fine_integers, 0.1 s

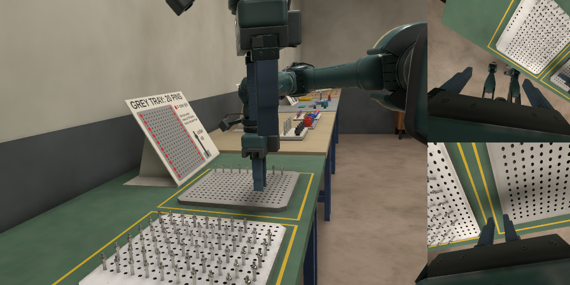R 373 -215 73, 0 0 -100, -33 -94 0, 20. L 397 126 268, 0 0 -100, 0 -100 0, 110. Base. Camera 436 520 319, 5 -98 -19, -100 -4 -7
37302,-21491,7267,30947,-5205,25,2031,39732,12569,26841,-31414,-22,-15,11000,0,0,0

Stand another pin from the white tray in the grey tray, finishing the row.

38902,-16839,7264,30996,-5196,75,2031,39725,12579,26844,-31422,-21,-10,11000,-2,1,0
